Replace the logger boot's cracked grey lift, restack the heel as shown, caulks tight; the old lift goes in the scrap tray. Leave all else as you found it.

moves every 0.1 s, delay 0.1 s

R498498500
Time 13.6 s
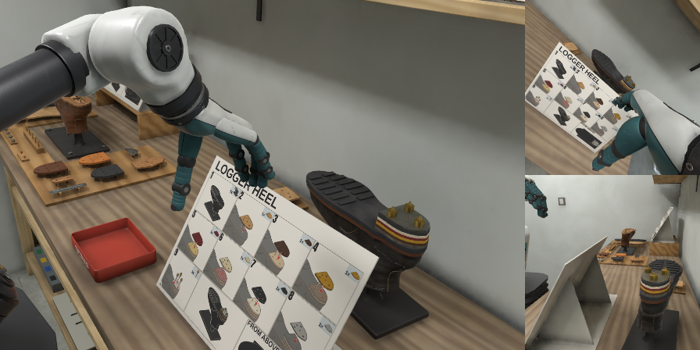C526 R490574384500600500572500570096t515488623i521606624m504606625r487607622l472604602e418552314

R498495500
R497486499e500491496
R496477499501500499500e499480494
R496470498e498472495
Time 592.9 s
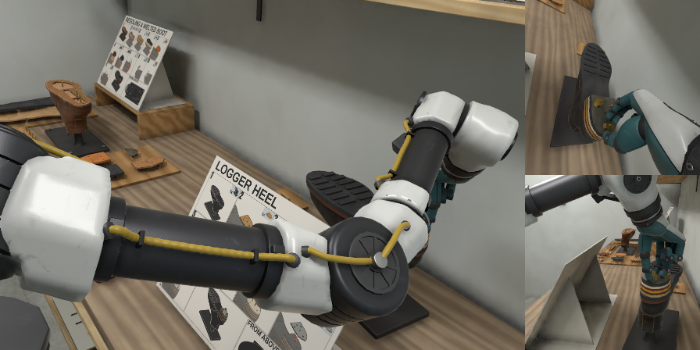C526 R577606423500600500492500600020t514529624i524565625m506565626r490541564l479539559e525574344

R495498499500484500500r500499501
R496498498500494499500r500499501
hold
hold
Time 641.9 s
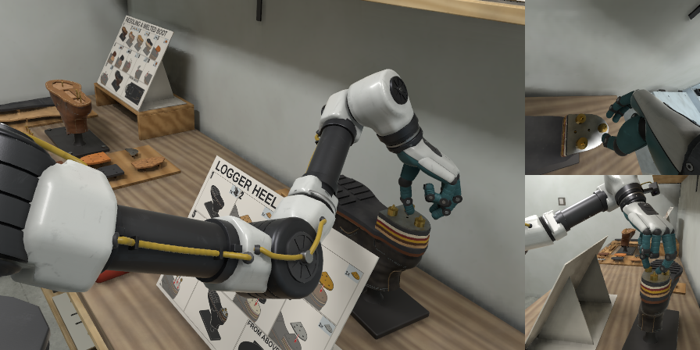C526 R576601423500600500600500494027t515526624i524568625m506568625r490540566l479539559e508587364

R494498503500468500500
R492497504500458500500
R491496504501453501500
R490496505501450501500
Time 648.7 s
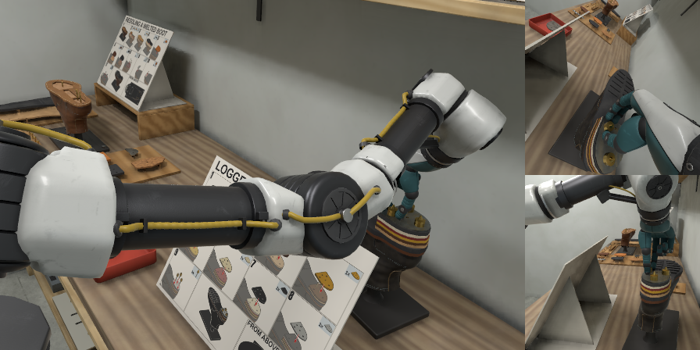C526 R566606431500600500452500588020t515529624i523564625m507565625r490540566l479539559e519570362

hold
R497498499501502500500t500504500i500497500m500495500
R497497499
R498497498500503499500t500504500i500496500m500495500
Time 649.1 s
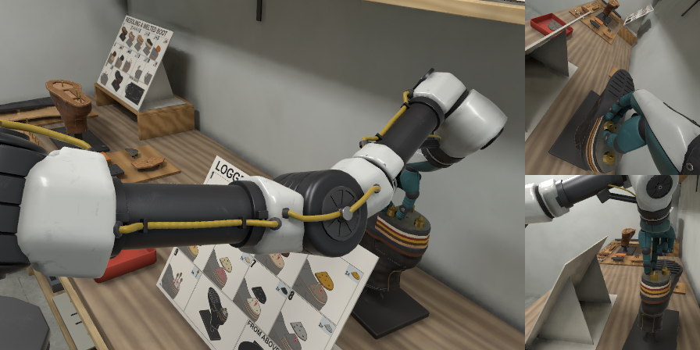C526 R566606431500600500452500588019t515530624i523564625m507564625r490540566l479539559e519570362

R497497498500503500500t500499500i500496500m500496500
R497498498500505500500
R498498498500508500500t500503499i500501500m500498499
R499498498500519499500t501509498i500499499m499497498r500500499l500500499
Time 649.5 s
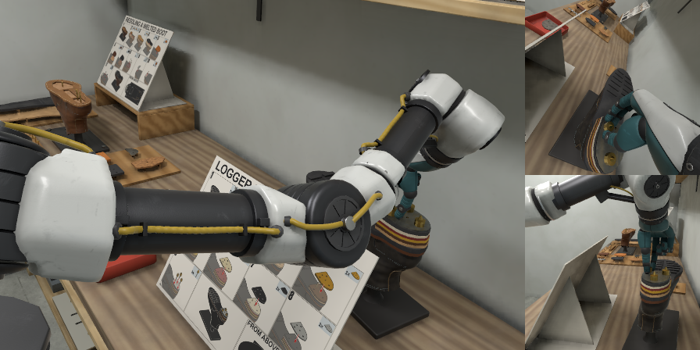C526 R566606431500600500456500590014t515530624i524559625m507559626r490540566l479539559e519572360

R499498498500530500500t501514497i499497499m499495498r500500497l500500497
R498498498500537500500t502514496i499495498m499494497l501500497
R498498499501541500500t501508498i499497499m500496498r500500497
R498498500501544500500t502508497i499495498m500495497r500500497l501501498
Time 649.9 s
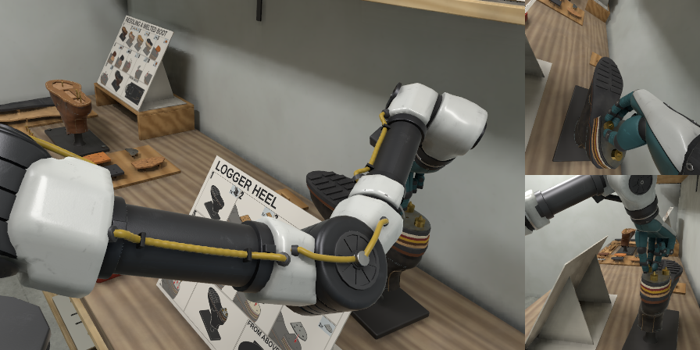C526 R566606430500600499491501600010t515534624i523560625m506559625r490540563l479539557e522579347

R498498500501546500500t501510497m500494498l500500498
R498499500500549500500i499494498m500494497r500500497l500500498
R498499500500552500500t502511497m500494498r500500497l500500498
R499498500500557500500l500501498
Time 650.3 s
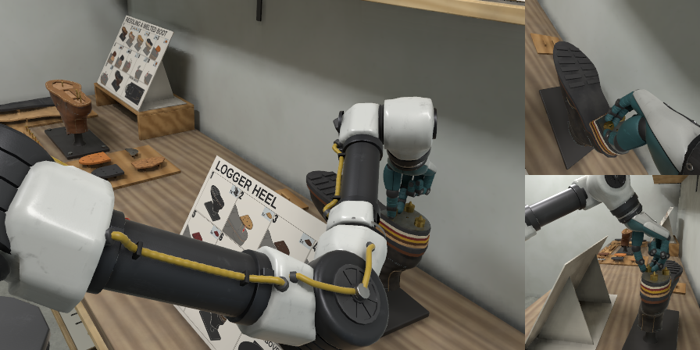C526 R566606430500600500552500585010t515534624i523560625m506559625r490540560l479539555e520586341

R499498500500559500500i499495499r500501498l500501498
R498498500500559500500
R498498500499558500500
R498498500499555500500t501513496m500496498r499501499l500501499
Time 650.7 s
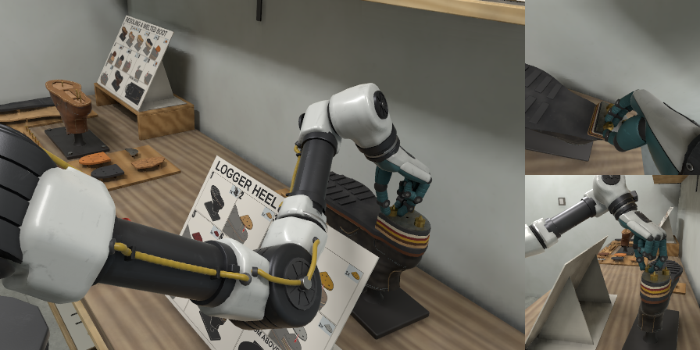C526 R566606430500600501598500521010t515533624i523559625m506558625r491541558l479541552e506593361

R498498500499550500500
R498498499499544500500
R498498499499531500500i500497499r500501499
hold
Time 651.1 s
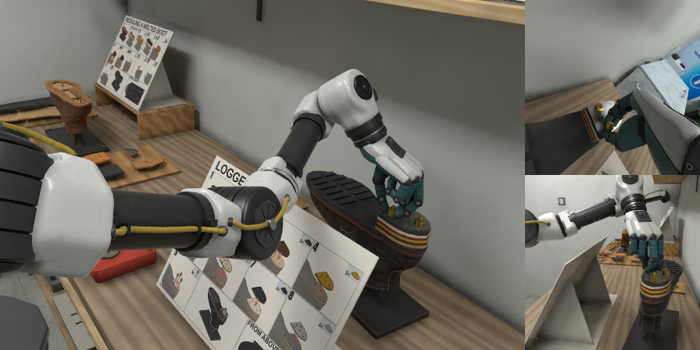C526 R566606431501600501588500452010t514533624i523559625m507558625r490542557l478542551e497582381

hold
R498498499500500501500
Rt504512496m499494497r500501499
hold
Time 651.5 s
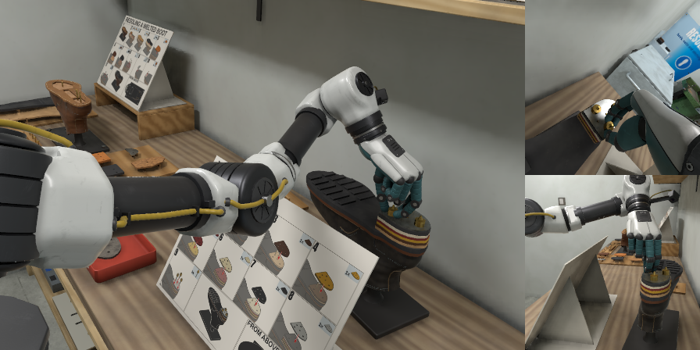C526 R566606431501600500581499441010t513533624i524559625m507559625r490542556l478542551e495578384

R499498499500497501500t503509498m500496499
R499498499500485501500t500502500i500499500m500499500r500499500
R499498499500472501500t499499500i500501500m501502500
R499499499500460500500t499497500i500504500m500504500
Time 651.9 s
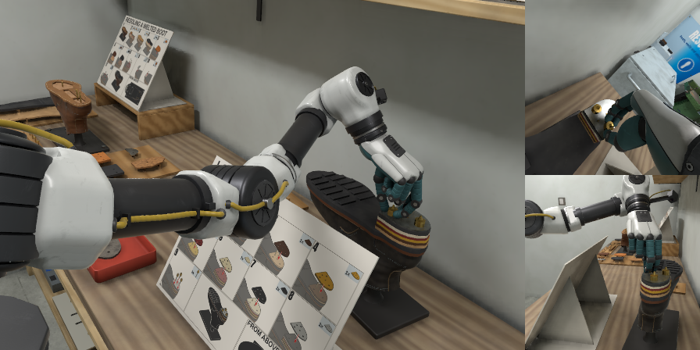C526 R566606431501600500585500447011t514532624i524559625m506558625r490543556l478542551e496580382

R498499499499452500500t499497500i500504500m500504500
R498499498499449500500m500503500
R498498498500447501500
R498498499500447501500t501500500i500501500m500502500r500498502l500500502
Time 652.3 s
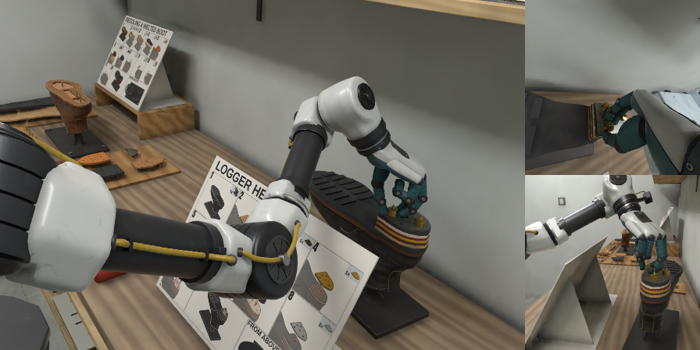C526 R566606431501600500600499497018t513529625i524563625m506562625r490542556l478542551e503593366

R498498499500447501500r500499506l500499503
R497498500500447501500i500501500r500499505l501497504
R498498499500447501500t501500500l501498505
R498498500500450501500r500500502
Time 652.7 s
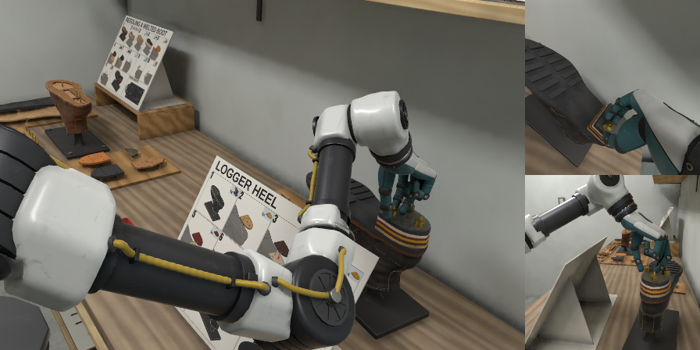C526 R566606430501600499570500572020t514529625i524564625m506564625r490541561l478540554e517589346

R499497500500453501500r500500502l500500503
R499497500501456501500r500500504l500500502
R500497499501457501500r500500502
R499498499501458501500r500500502l500500501
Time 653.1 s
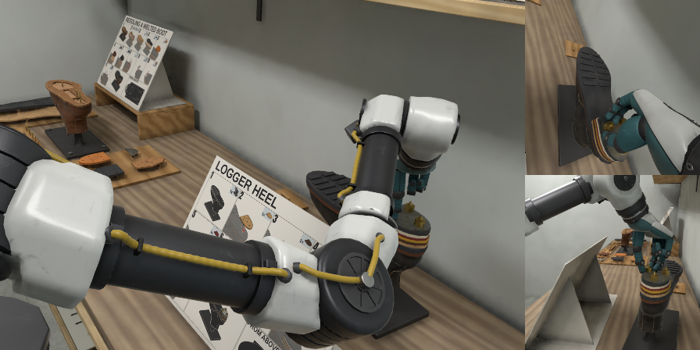C526 R566606430501600499510501600020t515529625i524564625m506564625r490540564l479539558e523581343

R498498500500463501500r500500501
R498498500500469500500
R496497500500480500500
R496497499500491500500
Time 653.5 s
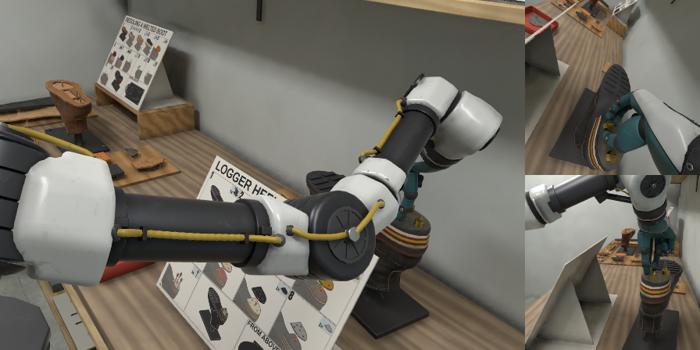C526 R567606431500600500459500591020t515529624i524564625m506564625r490540566l478539559e520572359

R497498497500498499500
R498498497
hold
Rt500506500i500496500m500495500
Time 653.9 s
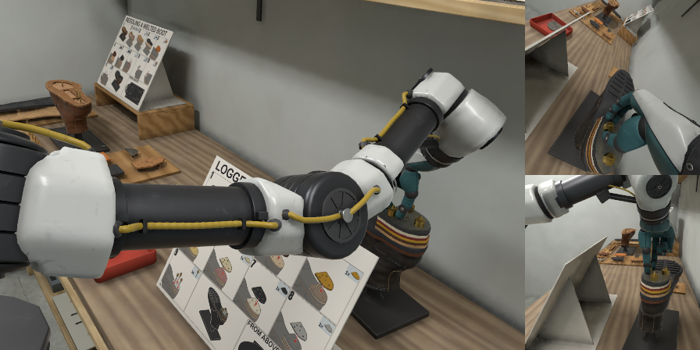C526 R566606431500600500452500588020t515529625i524564625m506564625r490540566l478539559e519570362

R498498499500501500500
R498498499500502500500i500496500m500495500
R498498498500503500500t500500499i500496500m500496500
R498498498500504500500t500506498i499499499m500499499
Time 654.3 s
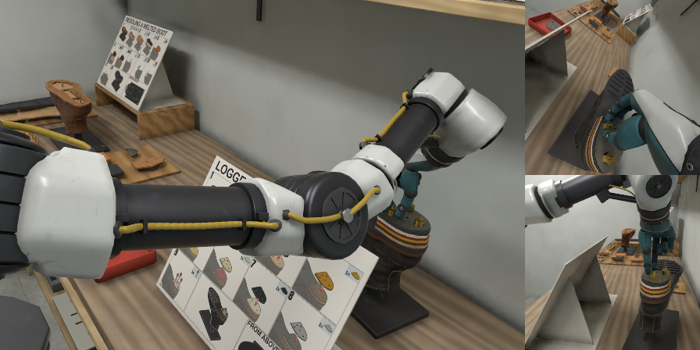C526 R566606431500600500453500588013t515532625i524561625m506560625r490540566l478539559e519570362

R498498498500505500500t501511497i499497499m500497498r500500498l501500498
R498498498500511500500t502515495i499496498m500495497r500500497
R499498498500522500500t502514496l501501497
R498498498500533499500i499495498m499495498r500500497
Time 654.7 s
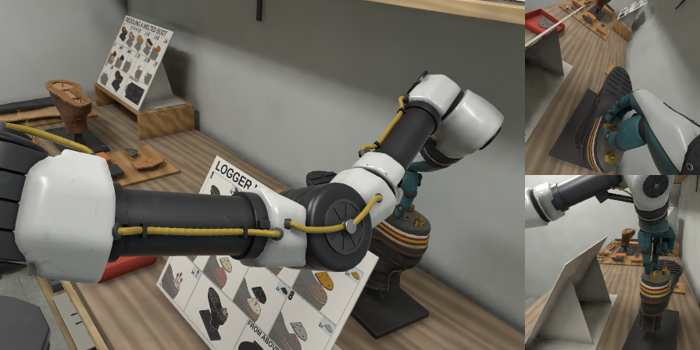C526 R566606431500600499461501592011t515534624i524560625m507559625r490540564l479539558e520573358

R498498498501539499500r500500497l501500498
R497498499501542500500t501512497l500500498
R498498500501545501500r500500497l500500498
R498498500501547500500
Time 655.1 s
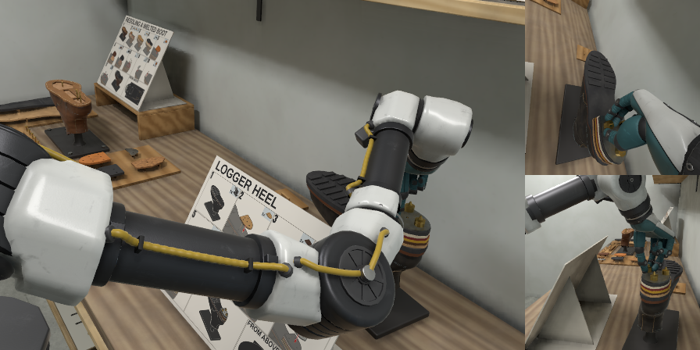C526 R566606430501600499511501599010t515535624i524561625m506559625r490540561l479540555e523580342

R498498500500549500500i499494498r500501497l500501498
R499499500500554500500
R499499500500557500500
R499499500500560500500t502512496r499501499l500501498
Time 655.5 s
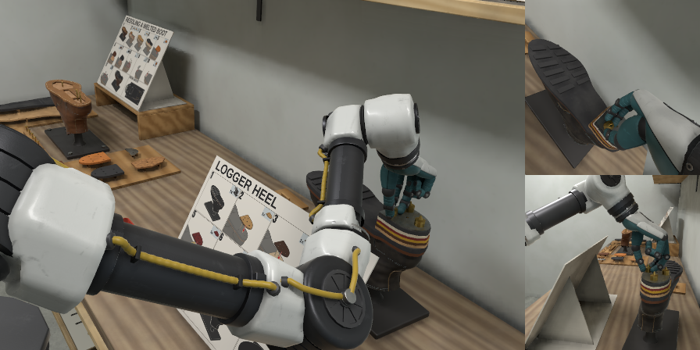C526 R566606430500600500572500570010t514535624i524560625m506559625r491541558l479541553e517589345

R499499500499560500500
R499499500499557500500
R499498500499555500500r500501499
R499498499499549500500
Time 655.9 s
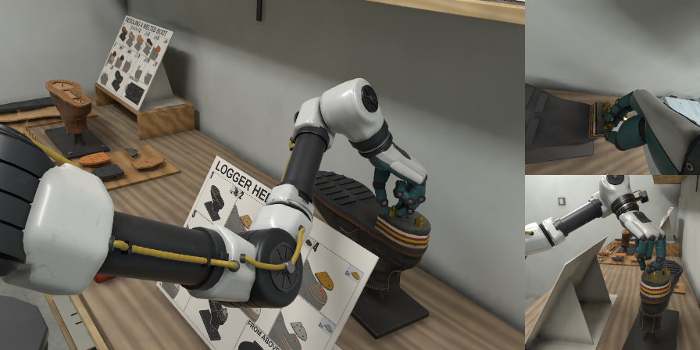C526 R566606431500600501600500495010t514534624i524559624m506558624r490542557l478542551e502592369

R499498499498541500500
R499498498499526500500
Rt505514496
hold
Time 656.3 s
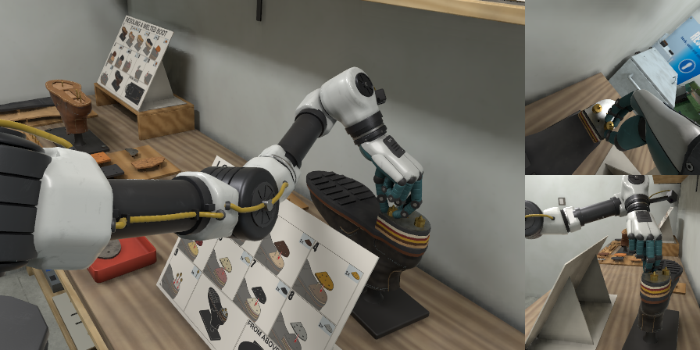C526 R566606431501600501582500442010t513534624i524559624m506558624r490543556l478542551e496578384

hold
R499498499499487501500t502508498i499498499m500498499
R499498499499472501500t500501500i500499500m501500500
R499498498500459500500t499498500i500502500m500502500
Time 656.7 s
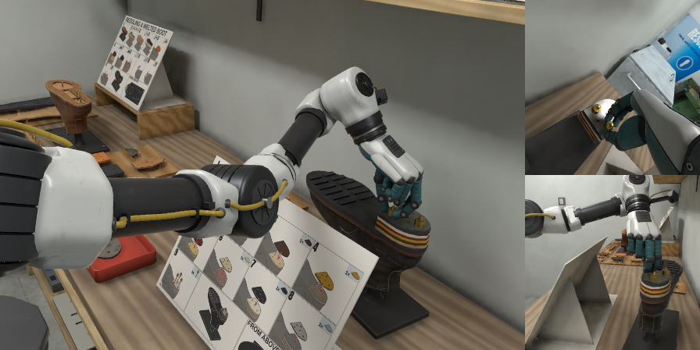C526 R566606431501600501581500442010t514534624i524559624m506558624r490543556l478542551e496580383

R499498498500451500500t499496500i500504500m500505500
R499499498499447501500
R498498499499446501500i500501500
R497498500500446501500i500499500
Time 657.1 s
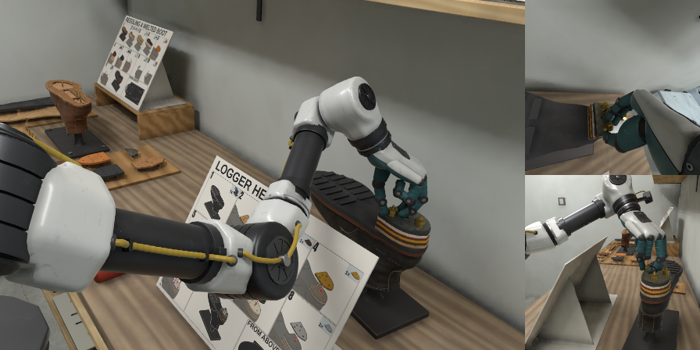C526 R566606430501600500600499505018t513529625i524563624m506562624r490543556l478542551e503593366

R497497500500446500500t501499499i500499500m500501500r500498502l500499502
R497498499500447500500t501500500i500501501m500501501r500498506l500498505
R497498499500447501500t502500500i500502501m500502501r500500505l500499504
R498498499500450501500r500500503
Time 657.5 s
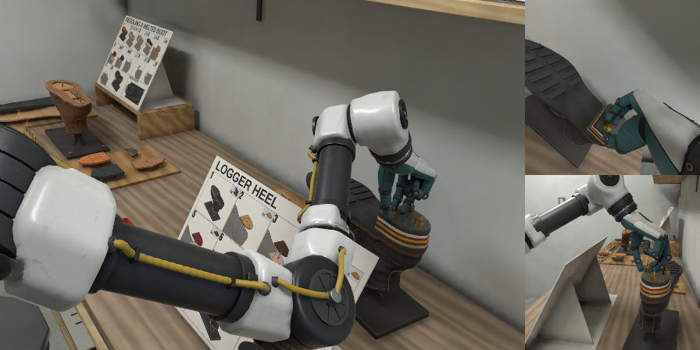C526 R566606430501600500570499572019t514529624i524562625m506563625r490541558l478540553e517589345

R499497500500453501500i500501500m501501500r500500502l500500502
R499497500500455501500r500500502
R499497500500456501500r500500502
R499498500501458501500r500500502l501500502
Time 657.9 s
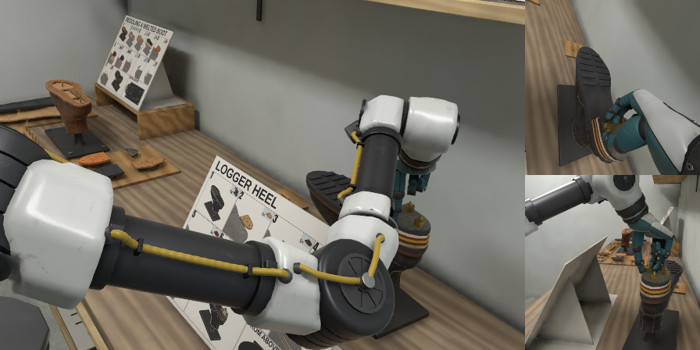C526 R566606430501600499510501599020t515529624i524564625m506565625r490541563l478540556e523581343

R498498500501462501500r500500502
R498498499501468500500r500500502
R497497499500480500500l500500501
R496497499r500499501
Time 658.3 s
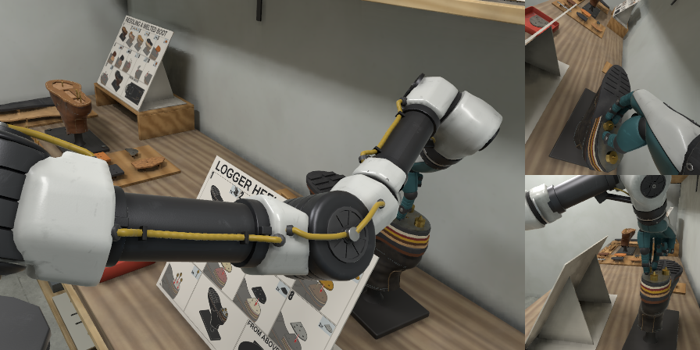C526 R566606431500600500458500591020t515529624i524564625m507565625r490541565l479540558e520572359

Rl500499501
R498498497
hold
hold
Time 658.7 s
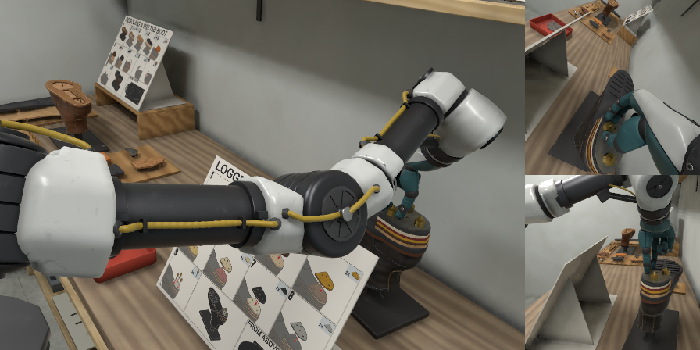C526 R566606431500600500452500588020t515529624i524564625m507565625r490540566l478539559e519570363

R498498499500501499500t500505500i500496500m500495500
R497498499500502499500
R498498498500502500500t500505500i500495500m500495500
R498498498500503500500t500501500m500498500
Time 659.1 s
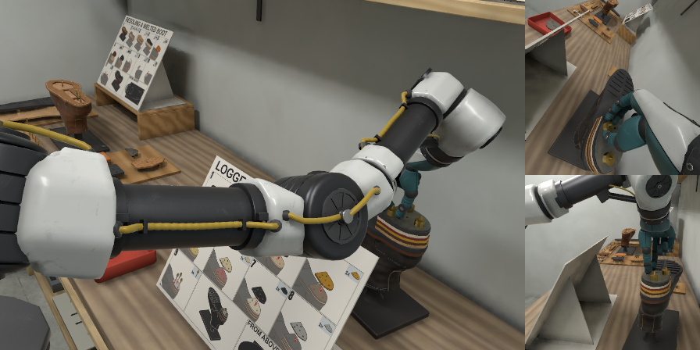C526 R566606431501600500453501588015t515531625i524561625m507561625r490540566l478539559e519571362

R498498499500504500500t501505498i499499499m500499499
R497498498500508500500t501510497i499497499m499497498r500500497l501501498
R498498498501519500500t502514495i499496498m499495497
R498498498501530500500t502513496r500500497l501501497
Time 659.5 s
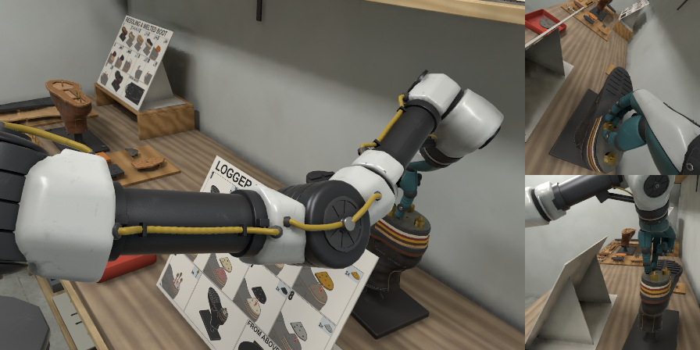C526 R566606431500600499459501591012t515532624i523560625m506559625r490540565l479539559e519573359

R498498498500538500500i499495498r500500497
R497498499500541500500i499494498m500496499r500500497l500500498
R497497500501544500500r500500497l500500498
R497498500501546500500r500500497l500500498
